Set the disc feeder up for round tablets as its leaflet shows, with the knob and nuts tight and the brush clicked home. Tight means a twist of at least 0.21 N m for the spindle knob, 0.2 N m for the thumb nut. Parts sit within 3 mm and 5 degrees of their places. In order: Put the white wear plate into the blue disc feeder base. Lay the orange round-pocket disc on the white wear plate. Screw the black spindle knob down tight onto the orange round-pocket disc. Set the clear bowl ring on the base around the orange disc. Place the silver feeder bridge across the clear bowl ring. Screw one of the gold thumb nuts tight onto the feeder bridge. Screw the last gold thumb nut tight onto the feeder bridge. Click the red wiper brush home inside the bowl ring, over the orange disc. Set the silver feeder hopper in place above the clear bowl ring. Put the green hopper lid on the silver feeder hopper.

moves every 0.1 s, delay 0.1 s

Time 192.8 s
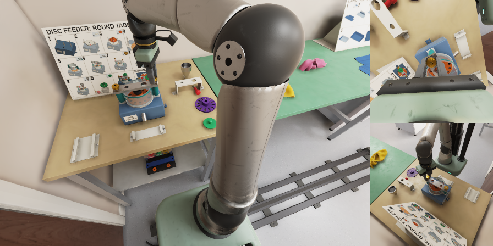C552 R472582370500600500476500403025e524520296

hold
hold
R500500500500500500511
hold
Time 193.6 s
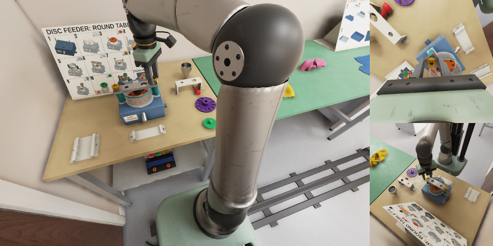C552 R472582370500600500474500403036e524520296

R500500500500458500500
R500500500500450500500
R501500500500448500500
R500500500500448500500e506501503
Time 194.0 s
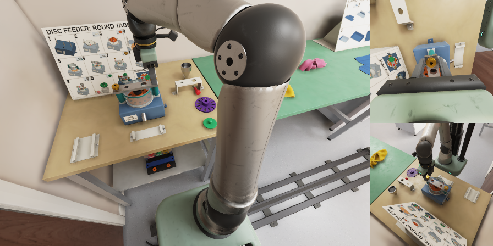C552 R472582370500600500543500410036e525520296

R500500500500448500500
R500500500500448500500
R500500500500448500500
R500500500500448500500
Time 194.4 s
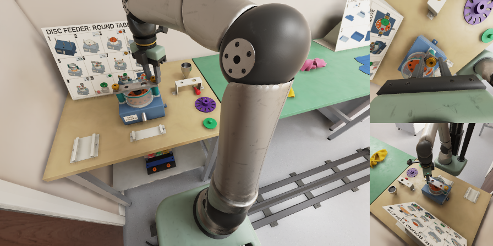C552 R473582370500600500595500468036e527520297

R500500500499448500500
R500500500500448499500e507502506
R500500501500448500500
R500500500500448500500
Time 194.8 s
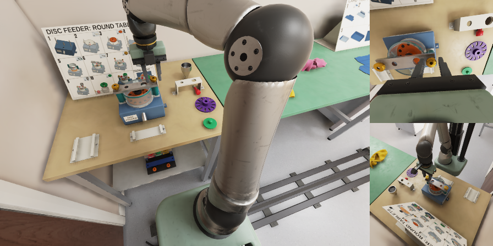C552 R472582370500600500589500545036e529521299

R500500500500448500500
R500500499500448500500
R500500500500448500500
R500500500500448499500e510504509
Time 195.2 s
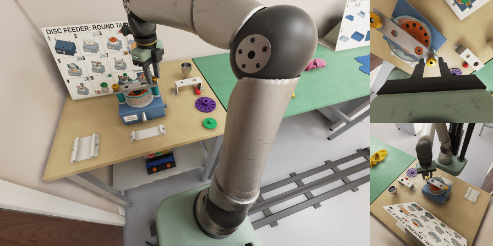C552 R472582369500600500530500595036e532521301

R500500500500448499500
R500500500500448500500
R500500500500448500500
R501500500500448500500e513506513
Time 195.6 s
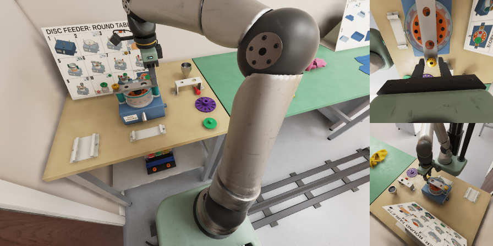C552 R472582370500600500453500588036e536523305

R500500500500448500500
R500500500500448500500
R500500500500448500500
R500500500500448500500e515513521
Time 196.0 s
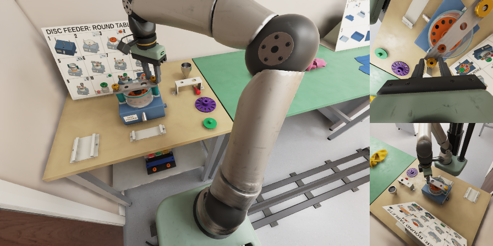C552 R473582369500600500404500527036e542527312

R500500500500452500500
R500500501500471500500
R500500500500490500500
hold
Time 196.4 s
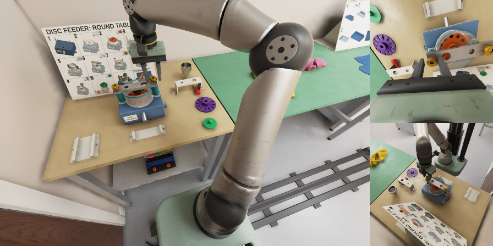C552 R472582370500600500402500481036e546531318

hold
R499500500500500500464
hold
R500500500
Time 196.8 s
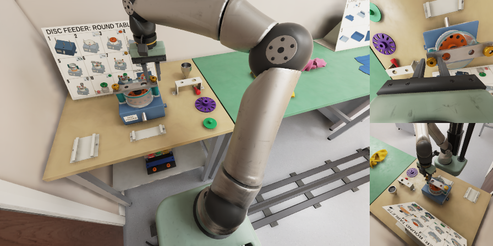C552 R472582370500600500402500481025e546531318

hold
R501500500500504500500
R501500500500523500500
R501500500500542500500
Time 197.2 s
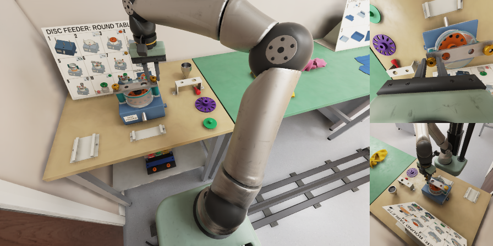C552 R472582370500600500400500495025e545529316

R501500500500551500500
R501501500500553500500
R501501500500553500500
R501501500500553500500
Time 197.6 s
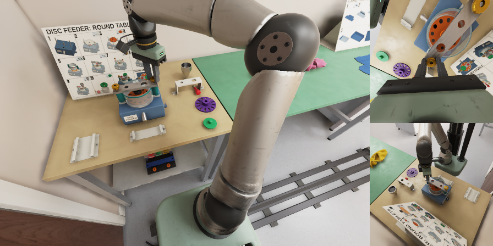C552 R472582370500600500426500567025e539524308

R501501500500553500500e489495489
R501501500500553500500
R501501500500553500500
R501501500500553500500
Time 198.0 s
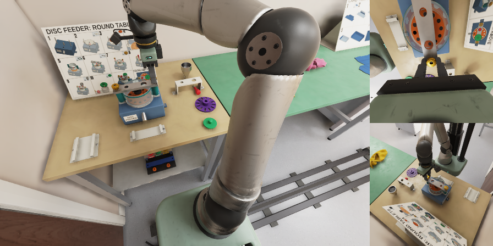C552 R472581370500600500496500600025e534522303

R501501500500553500500
R501501500499553500500
R501501500499553500500
R501501500500553500500
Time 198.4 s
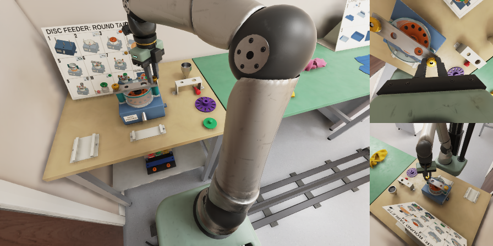C552 R472581370500600500569500572025e530521299

R501501500500552500500
R501501500500552500500e497499499
R501501500500552500500
R501501500500553500500
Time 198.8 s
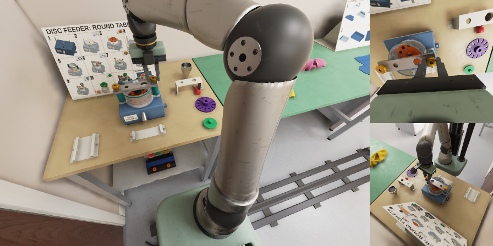C552 R472582370500600500600500501025e528520298

R501501500500553500500
R501501500500552500500
R501501500500552500500
R501501500500552500500
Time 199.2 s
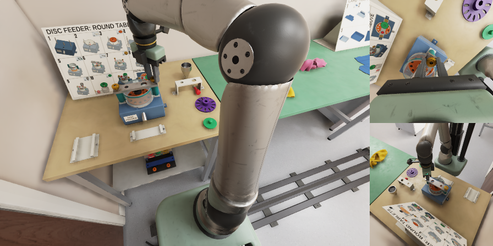C552 R472582370500600500571500429025e526520296

R501501500500552500500
R501501500500553500500
R501501500500553500500
R501501500500549500500
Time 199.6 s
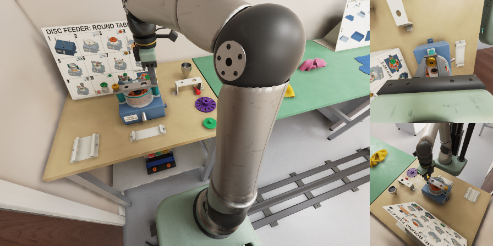C552 R472582370500600500498500400025e524520295

R501501500500530500500
R501501500500510500500
hold
R501501500500500500500
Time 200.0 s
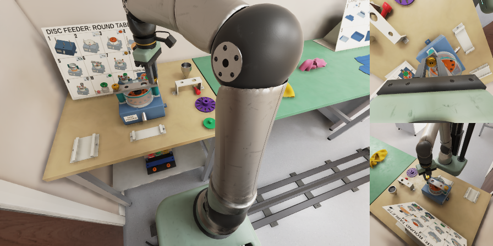C552 R472582370500600500472500404025e524520295

R501501500500500500511
hold
hold
hold
R500500500500496500500
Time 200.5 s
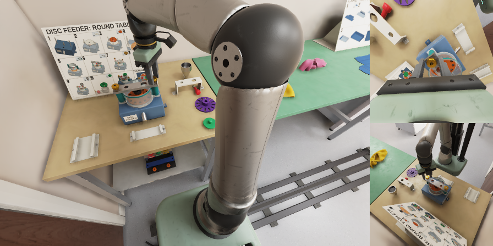C552 R473582370500600500472500404036e524520295

R500500500500478500500
R499500500500458500500e505500504
R500500500500449500500
R501500500500448500500
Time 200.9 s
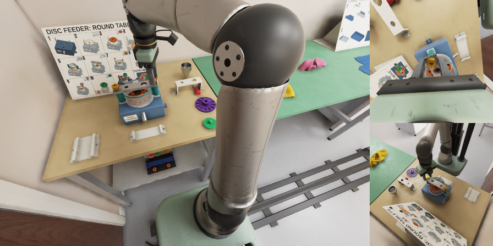C552 R472582370500600500515500401036e525520296

R499500499500448500500
R500500500500448500500
R500500501500448500500
R500500500500448500500
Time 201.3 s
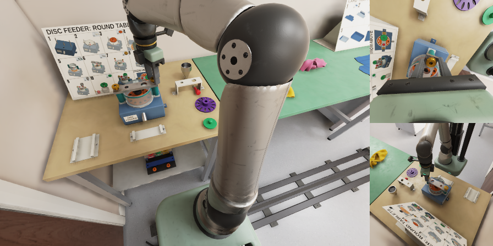C552 R472582369500600500581500441036e526520297

R500500500500448499500e506502505
R500500500500448499500
R500500501500448500500
R500500500500448500500
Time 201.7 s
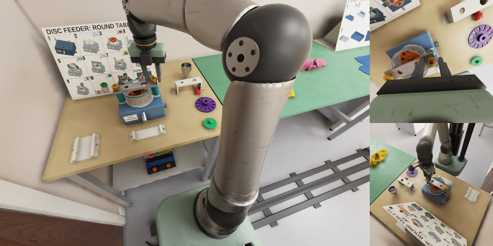C552 R472582370500600500599500517036e528520298

R500500499499448500500
R500500500499448500500
R500500500500448500500e508502507
R500500500500448500500
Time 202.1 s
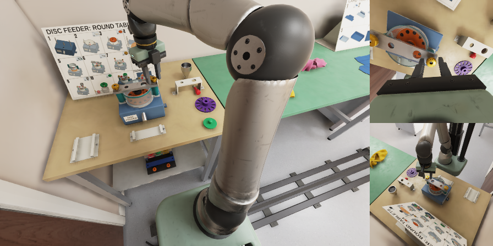C552 R472582370500600500556500583036e531521301

R501500500500448500500
R500500500501448500500
R500500500500448500500e511505510
R500500500500448499500
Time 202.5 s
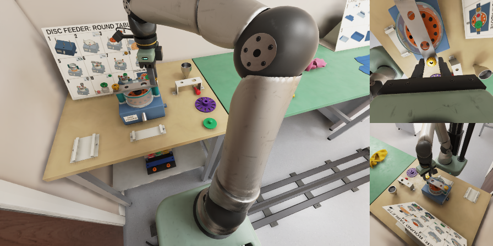C552 R472582370500600500480500598036e535523304

R500500500500448500500
R499500499500448500500e513507514
R500501501500449500500
R500500501500449500500
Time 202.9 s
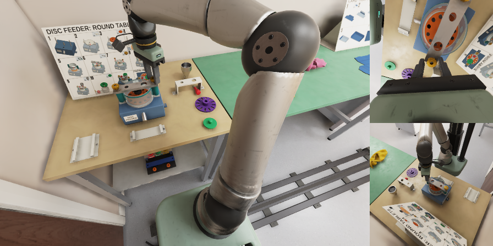C552 R472582369500600500416500554036e540526310

R500500500500448500500
R500500500500451500500
R500500500500470500500
R500500500500490500500
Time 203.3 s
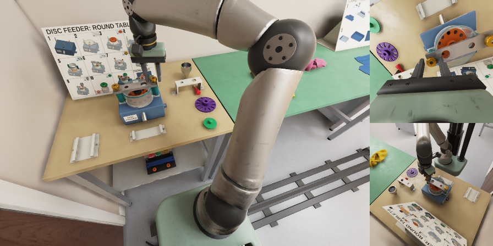C552 R472582370500600500401500484036e545530316

hold
hold
R500500500500501500464
hold
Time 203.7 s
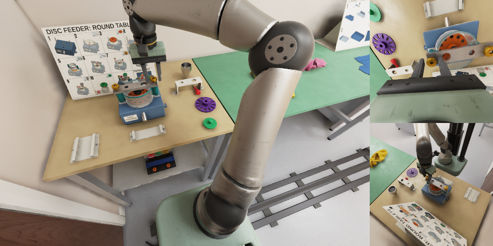C552 R472582370500600500402500481034e545530316

hold
hold
R501500500500512500500e499498498
R501500500500533500500
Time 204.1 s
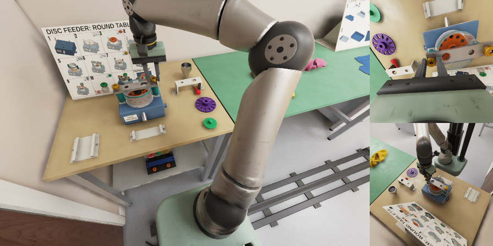C552 R472582370500600500401500489025e545530316

R501500500500547500500
R501500500500552500500
R501500500500553500500
R501500500500553500500
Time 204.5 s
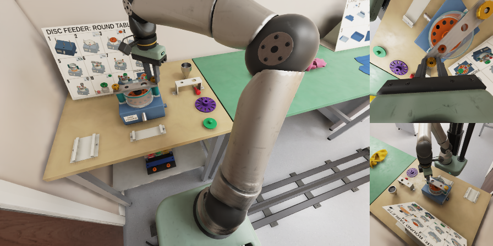C552 R472582370500600500420500559025e539525308

R501500500500553500500
R501501500500552499500e489496490
R501501500500552499500
R501501500500553500500
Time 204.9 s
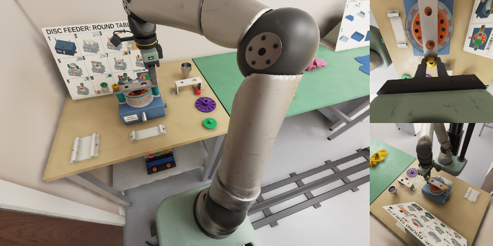C552 R472582370500600500486500599025e534522303

R501501500500553500500
R501501500500552500500
R501501500500552500500
R501501500500552500500
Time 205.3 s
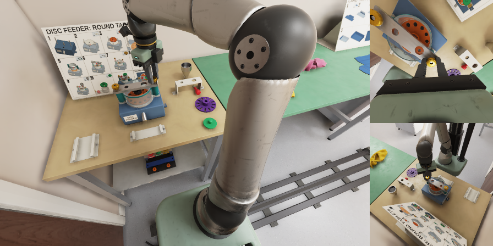C552 R472582370500600500562500579025e530521299

R501501500500552500500
R501501500500552500500e497499499
R501501500500552500500
R501501500500552500500
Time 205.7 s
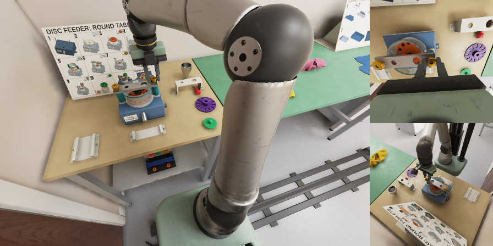C552 R472582370500600500599500511025e528520298

R501501500500552500500
R501501500500553500500
R501501500500553500500
R501501500500552500500
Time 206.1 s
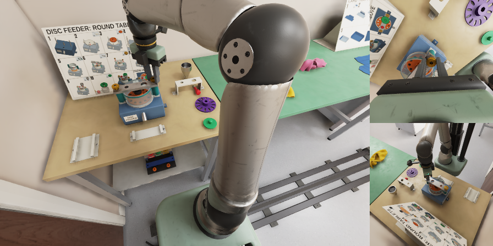C552 R472582370500600500577500436025e526520296

R501501500500552500500
R501501500500552500500
R501501500500552500500
R501501500500552500500
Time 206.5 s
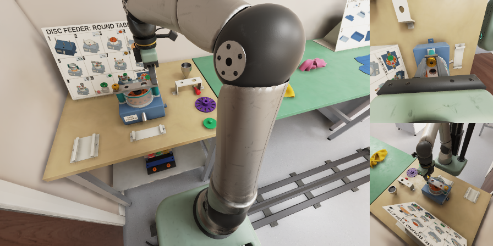C552 R472582370500600500508500400025e524520295

R501501500500540500500
R501501500500519500500
hold
hold
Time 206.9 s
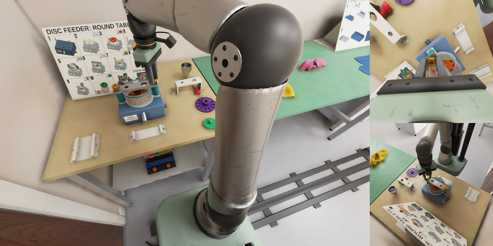C552 R472582370500600500472500404025e523520295

R501501500500500500511
hold
hold
hold
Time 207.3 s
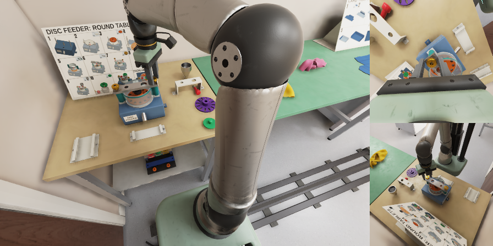C552 R473582370500600500472500404036e523520295

R500500500500496500500
R500500500500478500500e504501503
R500500500500458500500
R500500500500449500500
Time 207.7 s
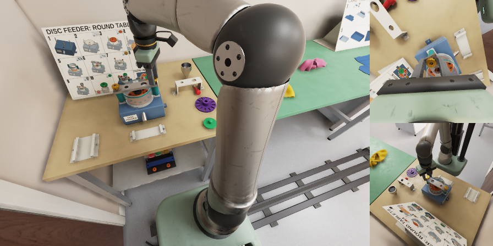C552 R473582370500600500504500400036e525520296

R499500500500448500500
R500500500500448500500
R500500500500448500500
R500500500500448500500
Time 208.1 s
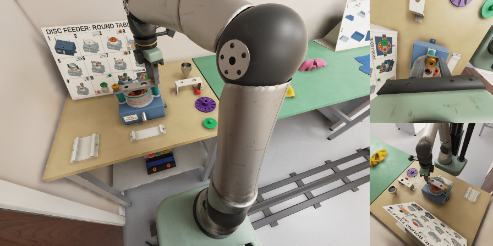C552 R472582370500600500575500433036e526520296

R500500500500448500500e506501504
R500500500500448500500
R501500500500448500500
R499500500500448500500
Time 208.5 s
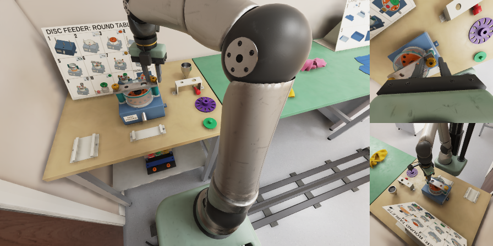C552 R473582370500600500600500507036e528520298

R500500500500448499500
R500500500500448499500
R500500499500448500500e508501506
R500500500500448500500
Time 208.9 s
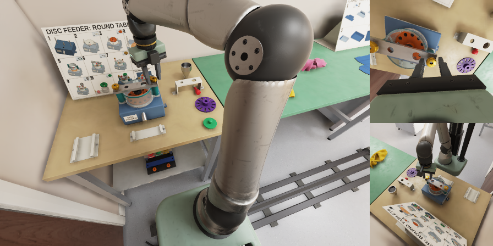C552 R472582369500600500565500576036e530521300

R501500501500448500500
R500500500500448500500
R500500500500448500500
R500500500500448500500e510505510
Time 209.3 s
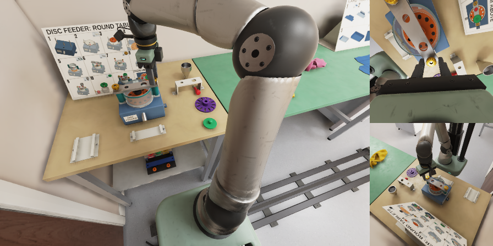C552 R472582370500600500491500600036e533522302

R500500500500448500500
R500500500500448500500
R499500500500448500500
R500500500500448500500e514508516
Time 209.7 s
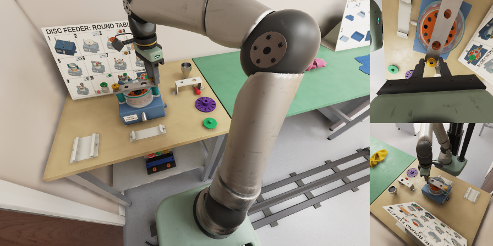C552 R472582370500600500422500563036e538524307

R500500500500448500500
R500500500500448500500
R500500500500452500500
R500500500500470500500
